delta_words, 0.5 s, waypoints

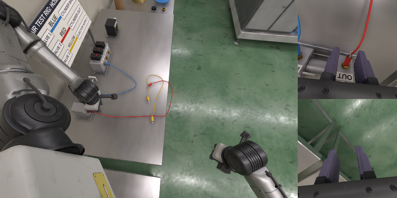R 271 592 33, 3 100 4, 84 0 -54, 34. L -266 677 285, -6 100 0, -2 0 -100, 31. Base. Head 58 64. Camera 770, 0 90 44, 100 0 0

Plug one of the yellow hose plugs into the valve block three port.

R right 0 L right 110 up 6 away 42 ccw 42 B500500500 E500500
